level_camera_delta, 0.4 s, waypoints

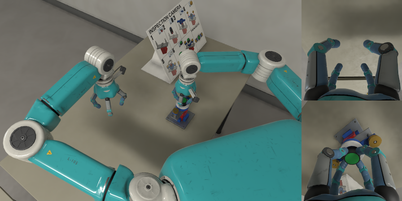R 137 771 614, 1 100 0, -90 1 45, 27, tips 0 -19 123, 20 0 123, 0 21 123, -20 0 123. L -151 677 520, 0 100 0, 99 0 15, 67, tips 0 40 123, 40 0 123, 0 -41 124, -40 0 123. Camera 897, 0 78 62, 100 0 0

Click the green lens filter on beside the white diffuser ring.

R499501501501522501485t500514493i481500490m502481490r518500492 L500500500500500500501t500500500i500500500r500500500
